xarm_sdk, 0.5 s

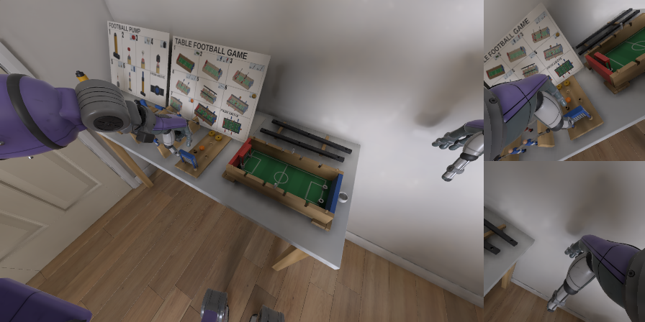R 539 -396 934, 0 0 -100, 96 -27 0, 96, tips 15 -12 123, 21 106 124, 4 106 125, -13 107 122. L 461 276 876, 0 0 -100, -96 27 0, 16, tips 15 -25 124, 15 -69 125, 6 -43 73, -10 -40 65. Base. Head 14 52. Camera 179 19 1237, 60 15 -78, 25 -97 0
right.set_servo_cartesian([539.1, -396.2, 934.2, -179.9, 0.1, 74.1])
right.set_gripper_position(850)
right.move_thumb(15.1, -12.0, 123.1)
right.move_index(21.1, 105.7, 124.2)
right.move_middle(4.0, 106.2, 125.3)
right.move_ring(-12.5, 106.8, 121.6)
left.set_servo_cartesian([461.2, 275.7, 875.9, -179.9, 0.0, -105.9])
left.set_gripper_position(139)
left.move_thumb(15.5, -25.3, 124.4)
left.move_index(15.5, -68.8, 125.4)
left.move_middle(6.4, -43.3, 73.3)
left.move_ring(-9.9, -40.2, 65.3)
base.move(0.0, 0.0, 0.0)
head.move(14.2, 51.6)

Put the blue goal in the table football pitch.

right.set_servo_cartesian([539.0, -396.1, 933.9, -179.9, 0.2, 74.2])
right.move_thumb(14.9, -11.9, 123.1)
right.move_index(21.1, 105.6, 124.3)
right.move_middle(3.9, 106.2, 125.3)
right.move_ring(-12.6, 106.7, 121.6)
left.set_servo_cartesian([460.2, 273.3, 853.1, -179.9, 0.0, -105.4])
left.set_gripper_position(145)
left.move_thumb(15.5, -24.6, 124.2)
left.move_index(15.4, -69.5, 125.2)
left.move_middle(6.3, -43.4, 73.4)
left.move_ring(-9.9, -40.2, 66.2)
base.move(0.0, 0.2, 0.0)
